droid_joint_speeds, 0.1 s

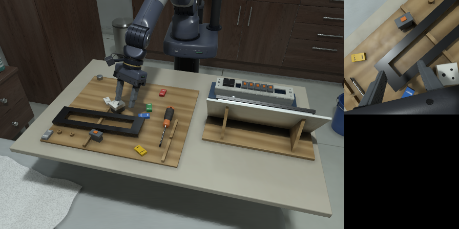R joints 10 58 52 -10 47 26, 734 -144 120, 37 -19 -91, -50 -86 -2, 56. Torso joints 492. Base. Camera 1483 125 715, -76 -10 -64, -14 99 0

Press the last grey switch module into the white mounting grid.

[0.30, 0.62, -1.13, 0.40, 0.31, -1.09, 0.49, 0.000, 0.000, 0.000, 0.00]
